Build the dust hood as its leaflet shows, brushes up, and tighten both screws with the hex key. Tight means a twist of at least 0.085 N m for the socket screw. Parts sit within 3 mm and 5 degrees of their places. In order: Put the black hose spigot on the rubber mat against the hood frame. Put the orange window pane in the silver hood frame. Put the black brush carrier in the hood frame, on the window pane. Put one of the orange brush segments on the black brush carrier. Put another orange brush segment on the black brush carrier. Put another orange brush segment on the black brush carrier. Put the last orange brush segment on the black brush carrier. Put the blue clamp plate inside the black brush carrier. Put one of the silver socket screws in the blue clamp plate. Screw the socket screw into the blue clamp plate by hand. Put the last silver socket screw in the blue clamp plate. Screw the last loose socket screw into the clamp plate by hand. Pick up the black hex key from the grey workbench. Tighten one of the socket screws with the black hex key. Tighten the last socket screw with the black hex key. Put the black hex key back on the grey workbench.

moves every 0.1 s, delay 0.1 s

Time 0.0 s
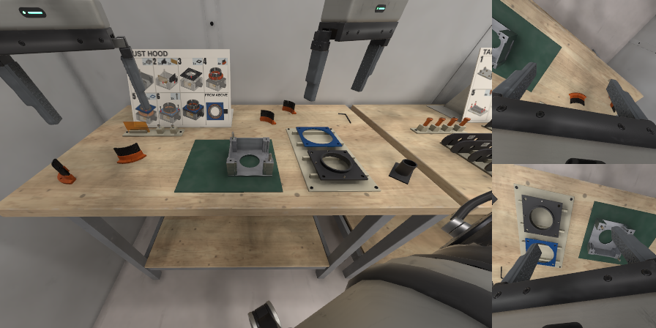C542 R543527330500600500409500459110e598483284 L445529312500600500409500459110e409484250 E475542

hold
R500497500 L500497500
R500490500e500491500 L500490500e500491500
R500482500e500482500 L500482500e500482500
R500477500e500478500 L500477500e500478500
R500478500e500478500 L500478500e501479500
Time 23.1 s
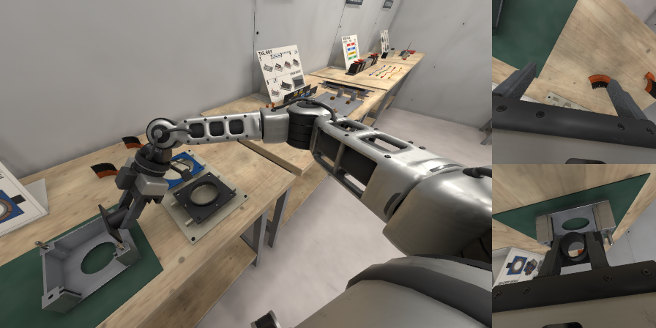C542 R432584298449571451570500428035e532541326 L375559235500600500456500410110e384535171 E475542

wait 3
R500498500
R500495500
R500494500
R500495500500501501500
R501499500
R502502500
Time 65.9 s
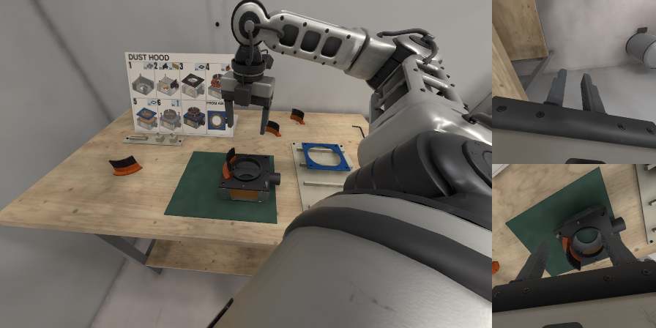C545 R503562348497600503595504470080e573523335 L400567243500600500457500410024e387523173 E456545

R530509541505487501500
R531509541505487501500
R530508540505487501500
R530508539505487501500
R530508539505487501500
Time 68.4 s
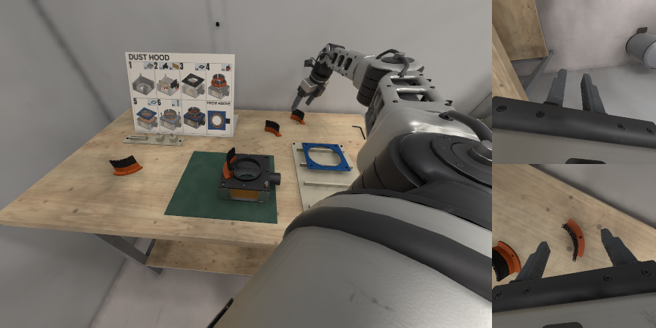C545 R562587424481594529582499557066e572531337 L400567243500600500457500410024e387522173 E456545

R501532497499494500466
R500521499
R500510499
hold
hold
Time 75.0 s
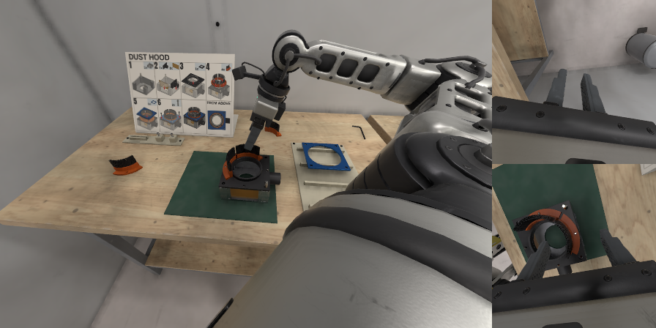C545 R506567348470596503522504598080e589529325 L400566243500600500457500410024e387522173 E456545

R520511544493513490500
R520512544494514489500
R520513543495514489500
R520513543495513489500
R521513543496513488500
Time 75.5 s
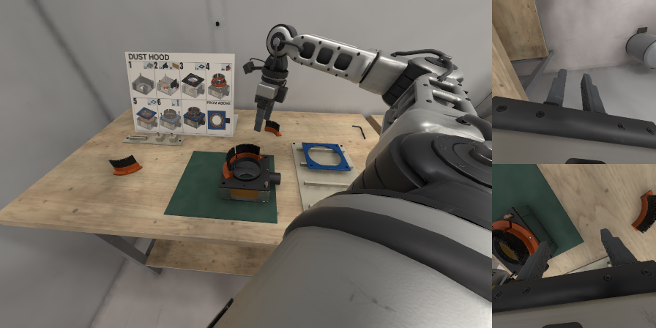C545 R516573371488599495546510588080e579529332 L400566243500600500457500410024e387522173 E456545

R521513543496514488500e472497515
R521513544497514488500e467497516
R521512546498513488500e461498516
R518516538499511490500e463500513
R513523526500508492500
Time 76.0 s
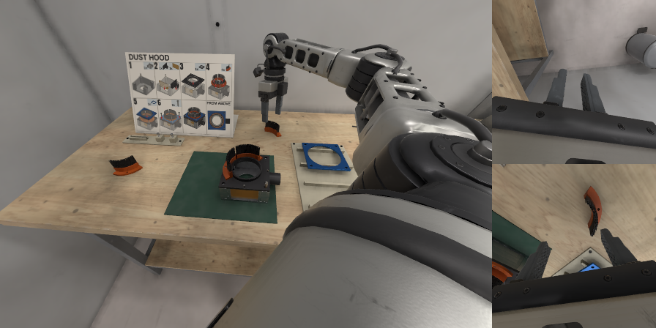C545 R528580394507599487568505573080e561529341 L400567243500600500457500410024e387522173 E456545

R508518514501505495500
R503509506
hold
hold
R500515498500494500460
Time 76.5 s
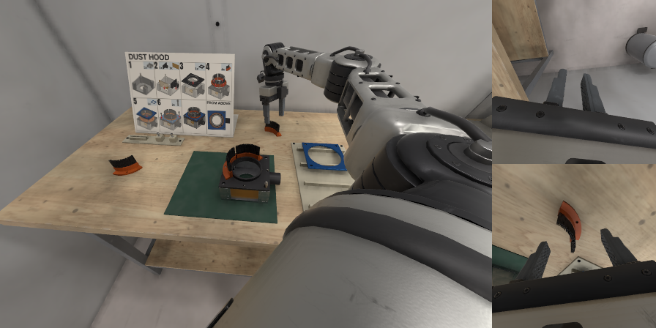C545 R530586400512598487572501569080e556530342 L400566243500600500457500410024e387522173 E456545

R499530497500490500460
R499529498500492500460
R499519499501497500485
R500510500
hold
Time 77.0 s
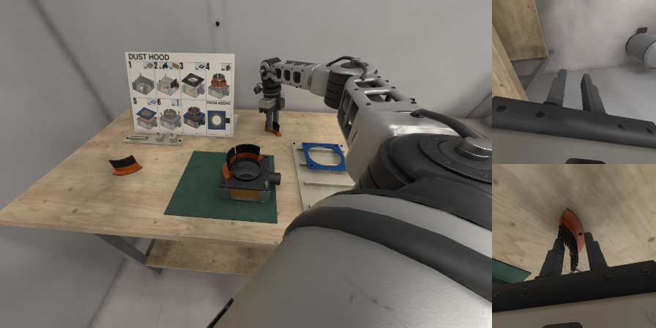C545 R530596399513598488565500576032e557534342 L400566243500600500457500410024e387522173 E456545

R500500500
R500499500500500500468
R500499500
hold
hold
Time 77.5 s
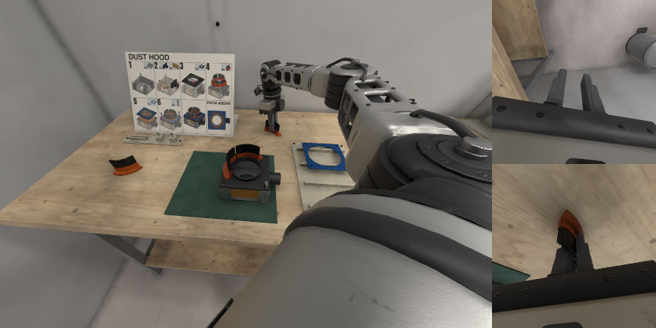C545 R530597399513598489565500576009e557534342 L400566243500600500457500410024e387522173 E456545

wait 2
R498485497500502500500
R497470491500505500500
R494469475500510500500
R491476459500516501500
R490479452500519501500
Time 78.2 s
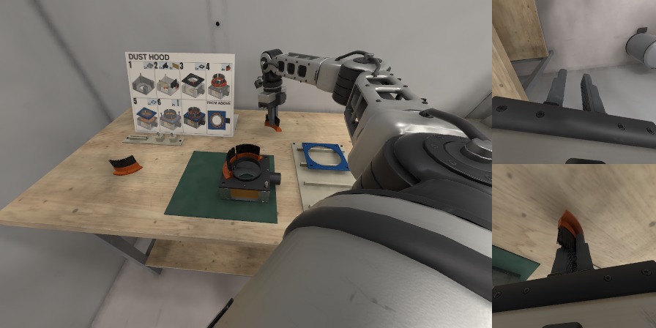C545 R528587391512599488573499568009e567530339 L400566243500600500457500410024e387522173 E456545

R490480451500519501500
R488482450500519500500
R488482450499520500500
R488481451499520500500
R488481451498519500500
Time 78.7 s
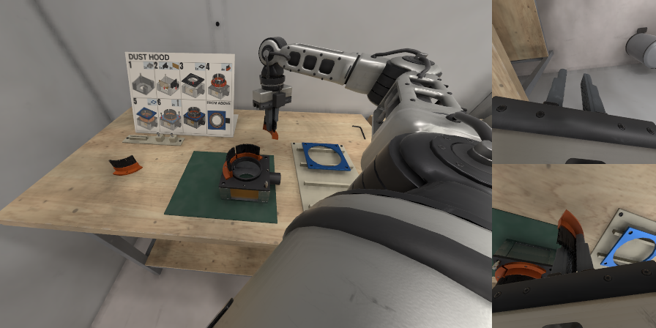C545 R522576365506599486593499538009e579529332 L400566243500600500457500410024e387522173 E456545

R487482451498519501500
R487482451498520500500
R488482451498520500500
R489485453498518500500
R491499462498515500500
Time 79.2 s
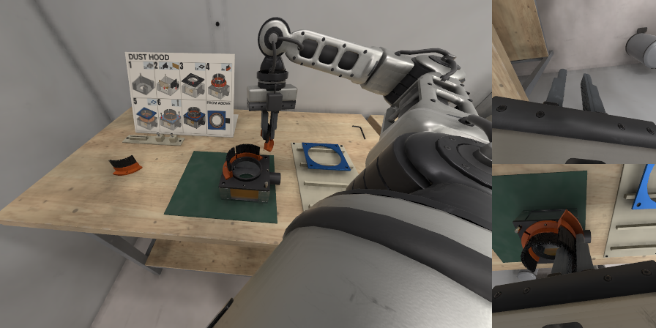C545 R515566338500599484600500502009e583528329 L400566243500600500457500410024e387522173 E456545

R493514473498511500500
R496524485
R498525495499502500500
R501522498
R500510501
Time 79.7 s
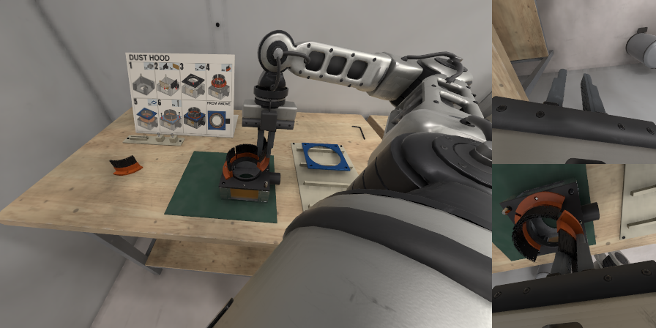C545 R513574328499598483599499489010e585530329 L400566244500600500457500410024e387522173 E456545

hold
hold
hold
hold
R500501500
